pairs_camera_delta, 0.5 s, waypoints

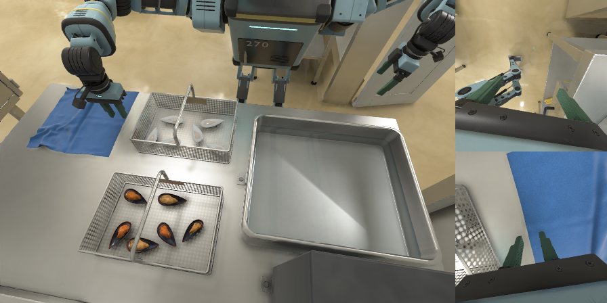R -379 -130 757, 1 52 85, -99 -8 6, 33. L 566 -260 808, -19 46 87, -33 80 -49, 110. Camera 1514, -1 -52 -85

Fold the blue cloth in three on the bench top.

R: position x=-1 y=+16 z=+26 rotation rx=-0.2 ry=+0.0 rz=+0.0 | L: position x=+0 y=+0 z=+0
